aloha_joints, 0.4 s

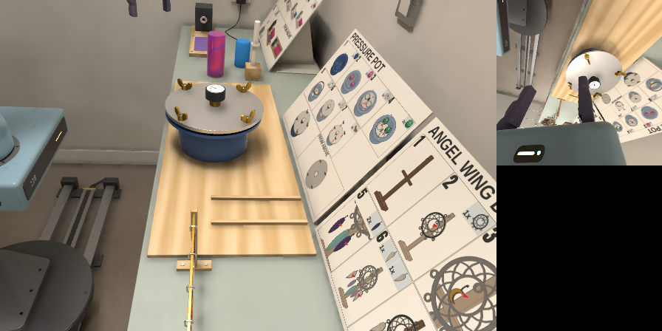R joints -34 12 -16 98 -21 84 44, 470 157 304, 0 0 -100, 77 64 0, 72. Torso joints 447. Base. Camera 565 -737 549, 11 79 -60, 99 -8 8
[-0.597, 0.213, -0.279, 1.706, -0.361, 1.461, 0.765, 1.00, 0.447, 0.000, 0.000, 0.000]

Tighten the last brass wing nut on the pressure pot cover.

done
